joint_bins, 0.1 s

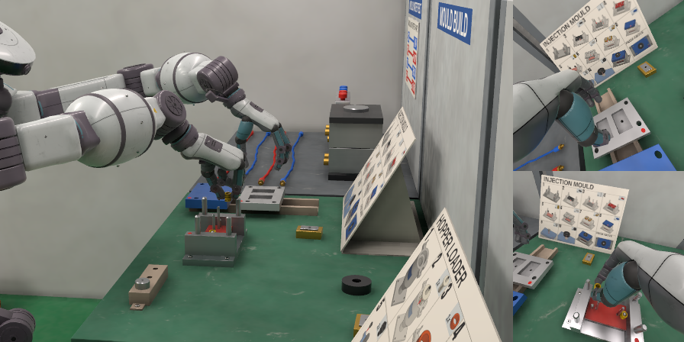R joints -22 113 69 125 68 -60 91, 732 -227 925, 13 39 -91, 95 -31 0, 2, tips 22 42 153, 24 73 155, 9 56 78. L joints 137 35 -86 99 69 -74 52, 844 27 930, 1 0 -100, -97 26 -1, 67, tips 21 -14 153, 33 -102 154, 9 -102 154. Torso joints 222. Camera 598 -1798 1381, 12 96 -25, 99 -13 -1

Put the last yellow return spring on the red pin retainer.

128 128 127 130 126 128 130 0 128 128 128 128 128 128 128 128 128 128 128 128 128 128 128 128 143 128 128 128 128 128 128 128 128 128 128
